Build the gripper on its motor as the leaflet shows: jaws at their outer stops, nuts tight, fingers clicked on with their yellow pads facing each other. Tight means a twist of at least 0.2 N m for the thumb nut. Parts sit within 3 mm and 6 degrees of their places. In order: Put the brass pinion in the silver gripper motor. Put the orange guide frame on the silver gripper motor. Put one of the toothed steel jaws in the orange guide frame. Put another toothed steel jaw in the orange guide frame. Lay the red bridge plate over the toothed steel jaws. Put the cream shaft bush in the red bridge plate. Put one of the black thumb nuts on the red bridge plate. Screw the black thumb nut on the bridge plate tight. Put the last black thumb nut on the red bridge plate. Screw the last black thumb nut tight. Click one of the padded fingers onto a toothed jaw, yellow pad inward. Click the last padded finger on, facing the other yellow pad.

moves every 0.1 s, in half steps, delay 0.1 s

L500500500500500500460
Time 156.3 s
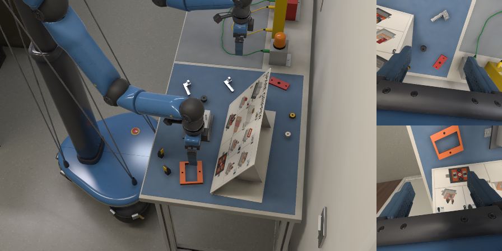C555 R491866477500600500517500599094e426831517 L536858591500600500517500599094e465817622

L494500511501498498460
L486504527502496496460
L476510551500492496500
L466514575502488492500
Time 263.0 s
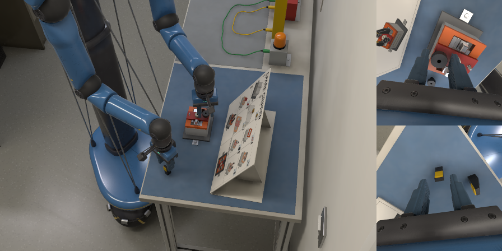C555 R462906488499600500429500571039e397842534 L501899539500600500401500489036e465842611

hold
hold
hold
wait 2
L497500501500548500500
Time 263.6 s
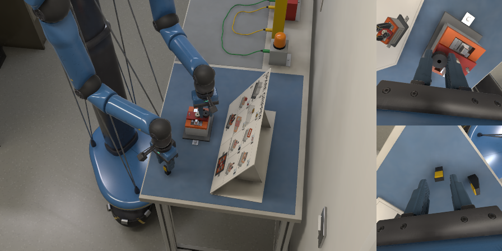C555 R462906488499600500429500571039e397842534 L501899539500600500401500485026e465842611

L497500501500594500500
L498500499500610500500
L498500499500612500500
L498500499498612499500
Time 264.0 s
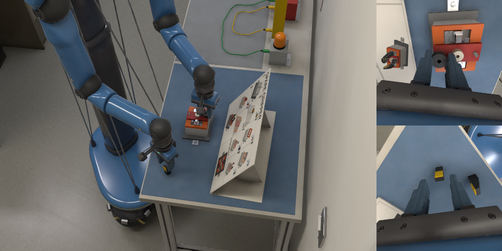C555 R462906488499600500429500571039e398842534 L501899539500600500413500550026e465842611

L498500499498610499500
L497500501500610500500
L497500501500612500500
L497500501500612500500
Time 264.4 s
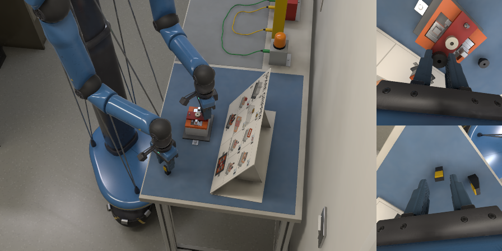C555 R462906488499600500429499571039e397842534 L501899539500600500480500598026e465842611

L497500501500612500500
L497500501500612500500
L497500501500612500500
L497500501500610500500
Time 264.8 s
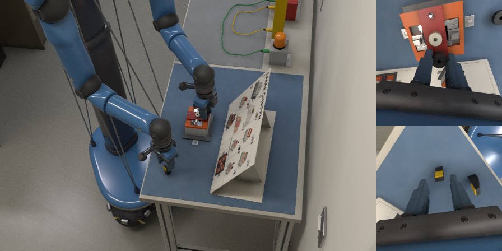C555 R462906488499600500429499571039e397842534 L501899539500600500561500580026e465842611

L497500501500610500500
L497500501500610500500
L497500501500612500500
L497500501500612500500
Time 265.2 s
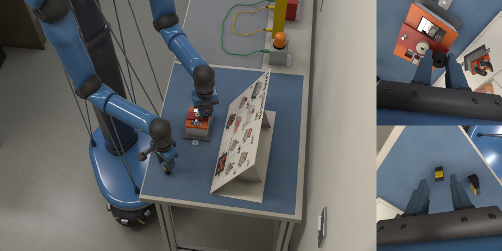C555 R462906488499600500429499571039e397842534 L501899539500600500600500508026e465842611

L497500501500610500500
L498500499500598500500
L497500501500582500500
L497500501500570500500
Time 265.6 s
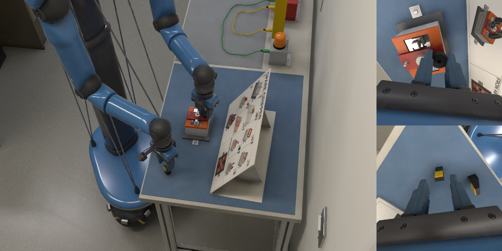C555 R462906488499600500429500571039e397842534 L501899539500600500577500437025e465842610

L497500501500564500500
L497500501500558500500
L497500501500550500500
L499500502500530500500
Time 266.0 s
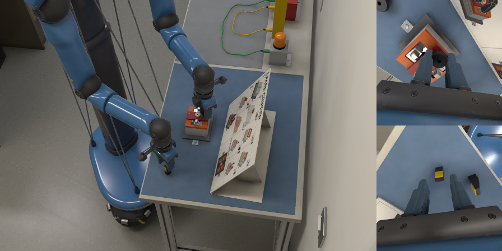C555 R462906488499600500429499571039e397842534 L501899539500600500542500409026e465842611

hold
hold
L500500500502522501500
L500500500500540500500
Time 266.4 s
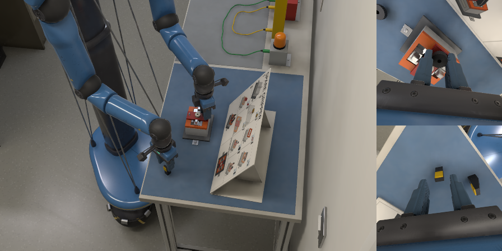C555 R462906488499600500429500571039e397842534 L500899539500600500533500405026e465842611

L500500500500546500500
L500500500500546500500
L500500500500540500500
L500500500500530500500
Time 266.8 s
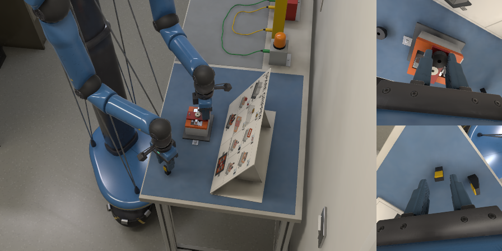C555 R462906488499600500429500571039e397842534 L501899539500600500499500400026e465842610

L500500500500516500500
hold
hold
L500498500500510500500
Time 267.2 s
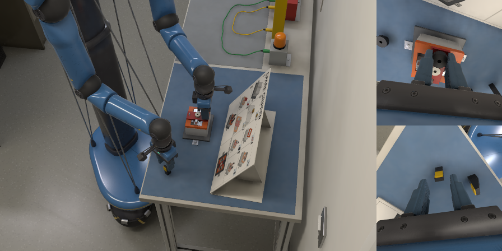C555 R462906488499600500429500571039e397842534 L500899539500600500489500401025e465842610

L500498500500520500500
L500500500500522500500
L500500500500524500500
L500500500500494500500
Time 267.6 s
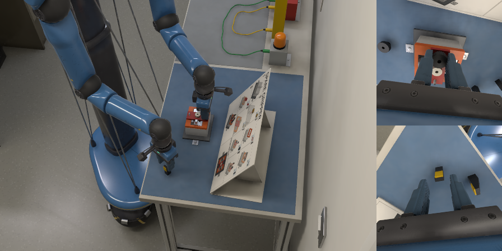C555 R462906488499600500429500571039e397842534 L501899539500600500477500403025e465842610

hold
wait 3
L500500500500498500512
hold
hold
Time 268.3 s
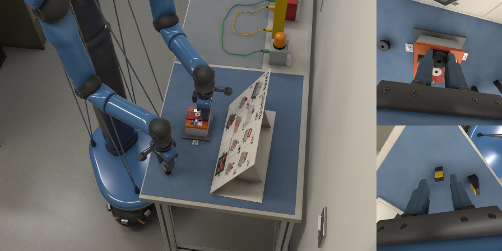C555 R462906488499600500429500571039e397842534 L501899539500600500481500402024e465842610

hold
hold
hold
L499490502
